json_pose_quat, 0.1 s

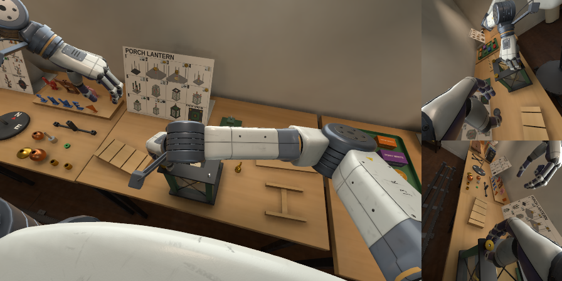R 330 203 985, 0 0 -100, 50 86 0, 20, tips 15 29 125, 24 64 126, 7 64 126, -10 40 66, -21 39 59. L 425 394 1107, 0 0 -100, -25 97 0, 44, tips 15 -17 124, 24 -77 125, 6 -76 125, -10 -40 66, -21 -39 59. Base. Head 14 55. Camera 120 17 1455, 56 14 -82, 24 -97 0
{"right": {"position": [0.330, 0.203, 0.985], "rotation": [0.000, 0.260, 0.966, 0.002], "gripper": 0.020, "thumb": [0.015, 0.029, 0.125], "index": [0.024, 0.064, 0.126], "middle": [0.007, 0.064, 0.126], "ring": [-0.010, 0.040, 0.066], "little": [-0.021, 0.039, 0.059]}, "left": {"position": [0.425, 0.394, 1.107], "rotation": [0.000, 0.125, -0.992, -0.001], "gripper": 0.044, "thumb": [0.015, -0.017, 0.124], "index": [0.024, -0.077, 0.125], "middle": [0.006, -0.076, 0.125], "ring": [-0.010, -0.040, 0.066], "little": [-0.021, -0.039, 0.059]}, "base": [0.000, 0.000, 0.000], "head": [0.240, 0.961]}

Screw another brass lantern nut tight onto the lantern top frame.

{"right": {"gripper": 0.004, "thumb": [0.016, 0.046, 0.119], "index": [0.023, 0.057, 0.123], "middle": [0.006, 0.058, 0.122], "ring": [-0.010, 0.040, 0.063], "little": [-0.021, 0.040, 0.057]}, "left": {"ring": [-0.010, -0.040, 0.065], "little": [-0.021, -0.040, 0.059]}}
